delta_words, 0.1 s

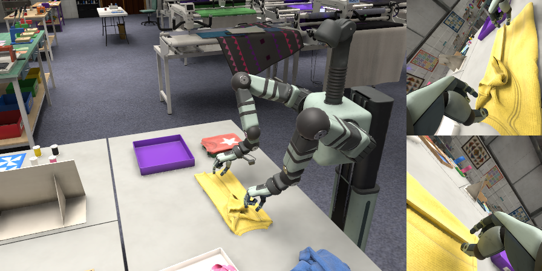R 47 839 1344, -37 93 -6, -91 -38 -15, 14, tips 12 21 105, 13 58 105, 6 36 63, -8 34 56. L 163 818 1061, -21 98 -4, 95 19 -26, 17, tips 12 -19 104, 13 -60 105, 6 -36 62, -8 -34 56. Base. Camera 893, -1 44 90, 100 3 0

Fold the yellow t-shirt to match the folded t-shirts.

R away 1 tipaway 0 open 1t500501500i500500500m500500499r500500500 L left 7 up 5 away 14 tipaway 1 ccw 6 tipright 3 open 3t500502500i499499500m500500500r500500499 B500500500
